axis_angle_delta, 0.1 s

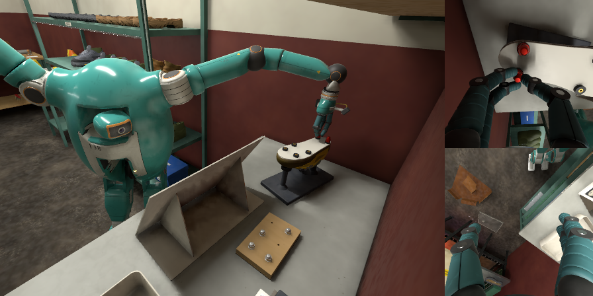R 365 -307 467, 0 0 -100, 0 100 0, 126, tips 0 -75 146, 12 74 147, -12 74 147. L 59 803 200, 0 0 -100, 63 -78 0, 1, tips 0 11 143, 12 -10 145, -12 -3 142. Base. Camera 850 334 600, -86 8 -51, 7 100 4

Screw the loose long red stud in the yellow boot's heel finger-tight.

right position: 0.0 0.1 0.0
left position: -0.1 0.2 -0.2; rotation: 0.07 0.07 -1.00 5.0; gripper: 0.0; thumb: 0.0 -1.4 -0.6; index: 0.0 1.4 -0.6; middle: 0.0 -0.1 0.1
